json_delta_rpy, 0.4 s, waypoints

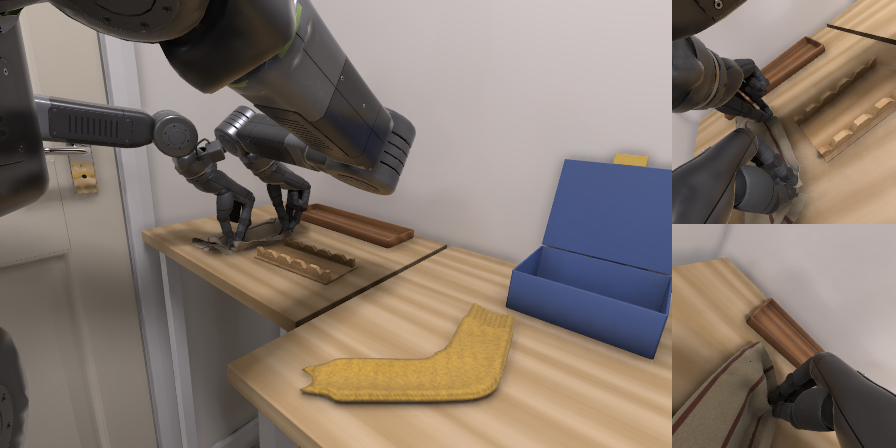R 531 -362 29, -9 -7 -99, 57 -82 1, 0, tips 15 42 126, 25 52 126, 6 47 126, -10 43 56, -22 42 51. L 462 -254 22, -10 2 -100, -56 82 7, 0, tips 14 -38 125, 23 -45 124, 6 -48 126, -10 -43 56, -22 -42 51. Base. Camera -242 -285 273, 93 -22 -30, -22 -97 3

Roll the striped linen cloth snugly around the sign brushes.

{"right": {"position": {"x": 0.3, "y": 0.9, "z": 1.5}, "thumb": {"thumb_x": 1.7, "thumb_y": 18.6, "thumb_z": -6.7}, "index": {"index_x": -3.5, "index_y": -10.0, "index_z": -3.7}, "middle": {"middle_x": -0.7, "middle_y": -7.1, "middle_z": -3.9}, "ring": {"ring_x": -0.1, "ring_y": 0.3, "ring_z": -0.2}, "little": {"little_x": 0.7, "little_y": -0.8, "little_z": 0.5}}, "left": {"position": {"x": 0.6, "y": 0.7, "z": 2.6}, "rotation": {"roll": -0.2, "pitch": -0.6, "yaw": 0.0}, "thumb": {"thumb_x": 3.0, "thumb_y": -17.9, "thumb_z": -6.1}, "index": {"index_x": -2.1, "index_y": 5.2, "index_z": -2.3}, "middle": {"middle_x": 0.2, "middle_y": 8.7, "middle_z": -4.9}, "ring": {"ring_x": -0.1, "ring_y": -0.3, "ring_z": -0.2}, "little": {"little_x": 0.4, "little_y": 0.0, "little_z": 0.0}}, "base": {"forward": 0.1, "left": 0.0, "turn_left": 0.0}}
